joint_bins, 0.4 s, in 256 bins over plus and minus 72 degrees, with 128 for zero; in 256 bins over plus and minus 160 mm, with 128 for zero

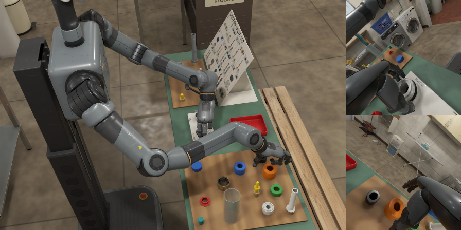R joints 32 34 -34 73 27 -53 33, 696 -266 79, 0 0 -100, 100 -1 0, 96, tips 17 -13 122, 29 106 124, 6 107 124, -13 40 67. L joints 31 24 -45 91 69 -74 -58, 480 -8 48, 0 1 -100, 25 97 1, 67, tips 17 -4 124, 27 -88 125, 6 -88 125, -13 -42 61. Torso joints 777. Base. Camera 283 -1166 1310, 4 71 -70, 99 -14 -8

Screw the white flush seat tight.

128 128 128 128 128 128 128 255 128 128 128 128 128 128 128 128 128 128 128 128 98 120 130 149 55 146 215 177 128 126 128 128 128 128 128 128 128 128 129 132 128 128 128 128
